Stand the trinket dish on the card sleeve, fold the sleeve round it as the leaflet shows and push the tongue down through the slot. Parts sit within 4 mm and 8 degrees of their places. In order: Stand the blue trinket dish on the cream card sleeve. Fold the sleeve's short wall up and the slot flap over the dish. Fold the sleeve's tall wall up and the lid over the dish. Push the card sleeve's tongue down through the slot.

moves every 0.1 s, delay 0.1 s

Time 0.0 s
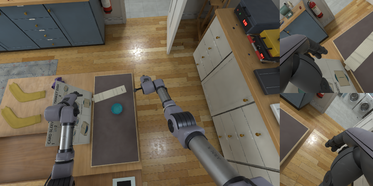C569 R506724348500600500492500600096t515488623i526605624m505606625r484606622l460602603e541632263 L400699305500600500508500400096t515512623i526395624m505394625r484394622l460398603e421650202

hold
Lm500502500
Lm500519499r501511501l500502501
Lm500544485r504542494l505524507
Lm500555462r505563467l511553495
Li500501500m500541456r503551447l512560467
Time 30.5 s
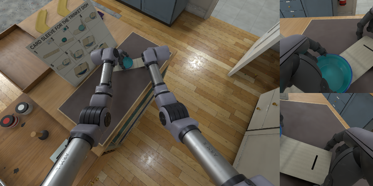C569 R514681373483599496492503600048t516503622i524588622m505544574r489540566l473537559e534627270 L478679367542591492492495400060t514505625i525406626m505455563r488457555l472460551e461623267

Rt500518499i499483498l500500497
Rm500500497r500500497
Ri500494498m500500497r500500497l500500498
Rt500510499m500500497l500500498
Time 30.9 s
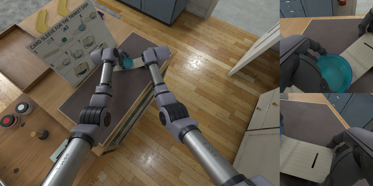C569 R514682373483599496493503600031t516512621i523573621m505544571r489540563l473537557e534626271 L478678367542590492492495400060t514505625i525406626m505455563r488457555l472460551e461623267

Rm500500497r500500497l500500498 Lt501487502
R500505499m500500497r500501497l500500498
R500499499m500500497l500501498
R499491499501500499500i500495500m500500497r500501498l500501498
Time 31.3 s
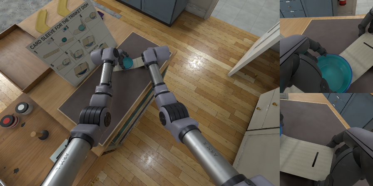C569 R514682373483599496493503600029t516515621i523574620m505544567r489540559l473537554e534627271 L478678367542591492492495400060t514505625i525406626m505455563r488457555l472460551e461623267

R497482500502500497500t500505499i500494499m500500497r500501498l500501498
R494476501501500496500i500492499m500501498
R491475500501500495500r500501499l500501499
R489476499501500495500m500501499r500501499
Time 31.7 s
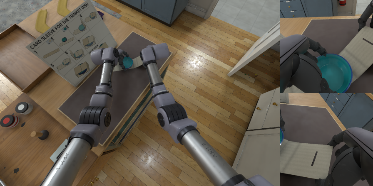C569 R513676373487599497493502600025t516518621i523574620m505544564r488542557l473538552e531626270 L478678367542591492492495400060t515505625i525405626m505455563r488457555l472460551e461623267

R486479497501500495500t500503500i500501501l500501499
R485481497501500495500l500501499
R486487497500500496500
R489490497500500497500i500501500
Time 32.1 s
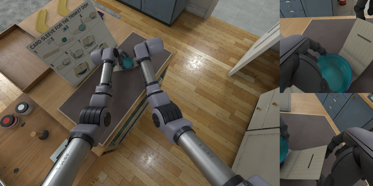C569 R508666372494600499493501600020t516522620i523570620m505545563r488543556l472540551e526624269 L478678367542591492492495400060t515505625i525405626m505455563r488457555l472460551e461623267

R494495499
hold
hold
hold
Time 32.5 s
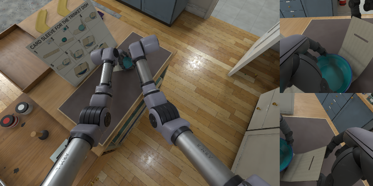C569 R505664372497600499493501600020t516523620i523571620m505545563r488543556l472540550e524623269 L478678367542591492492495400060t515505625i525405626m505455563r488457555l472460551e461623267

Rt500499501
Rt500494502i501505502m500499502r500499502l500499502
Rt499484504i501516505m500499506r500499505l500499504
Rt499478504i502522505m500497509r500498509l501498508
Rt500481502i502518503m500499508r500498508
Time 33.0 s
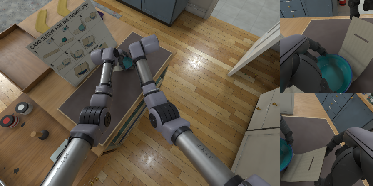C569 R505664372497600499493501600035t515512624i524582624m505544567r488542559l473539553e524623269 L478679367542591492492495400060t515505625i525405626m505455563r488457555l472460551e461623267

Ri501509500m500500506r500499505
Rl500500502
Rr500500501
R501500499
R510498501501498500500
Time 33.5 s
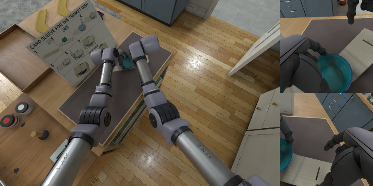C569 R505664372497600499493501600056t515498625i525595625m505543574r489540566l473538559e524623269 L478679367542591492492495400060t515505625i525405626m505455563r488457555l472460551e461623267

R520498502502496500500
R524500501503493501500
R521504498504490502500
R519507497506486503500
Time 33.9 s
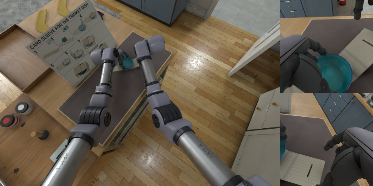C569 R511663372496600502488498599057t515497625i525595625m505543574r489540566l473538560e527626268 L478679367542591492492495400060t515505625i525405626m505455563r488457555l472460551e461623267

R519508497507484503500
R518508496507484503500
R518507496507484504500
R517507495507484504500
